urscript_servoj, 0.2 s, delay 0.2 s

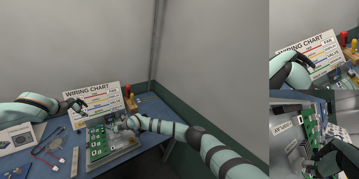R joints 64 17 -74 74 -107 34 103, 474 138 62, 48 29 -83, -42 91 7, 0, tips 11 31 104, 13 49 105, 5 38 53. L joints 39 92 -24 140 83 -78 126, 420 253 312, 21 -43 -88, -90 -43 -1, 33, tips 12 -8 104, 12 -71 105, 5 -36 62. Torso joints 297. Base. Camera 121 4 644, 83 3 -56, 3 -100 0
servoj([1.1145, 0.3008, -1.2930, 1.2912, -1.8734, 0.5868, 1.7995]) # right
rq_move(255) # right
set_thumb([0.011, 0.031, 0.104]) # right
set_index([0.013, 0.049, 0.105]) # right
set_middle([0.005, 0.038, 0.053]) # right
servoj([0.6754, 1.6092, -0.4191, 2.4457, 1.4447, -1.3691, 2.1924]) # left
rq_move(149) # left
set_thumb([0.012, -0.008, 0.104]) # left
set_index([0.012, -0.071, 0.105]) # left
set_middle([0.005, -0.036, 0.062]) # left
set_torso([0.297])
set_base([0.000, 0.000, 0.0000])

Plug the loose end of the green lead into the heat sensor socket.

servoj([1.0990, 0.2841, -1.2938, 1.2568, -1.8505, 0.5789, 1.7575]) # right
set_thumb([0.018, 0.057, 0.091]) # right
set_index([0.018, 0.023, 0.092]) # right
set_middle([0.005, 0.038, 0.052]) # right
servoj([0.6750, 1.6081, -0.4194, 2.4411, 1.4452, -1.3670, 2.1877]) # left
rq_move(148) # left
set_thumb([0.012, -0.007, 0.104]) # left
set_index([0.013, -0.071, 0.105]) # left
set_middle([0.005, -0.036, 0.063]) # left
set_base([0.000, 0.000, 0.0001])
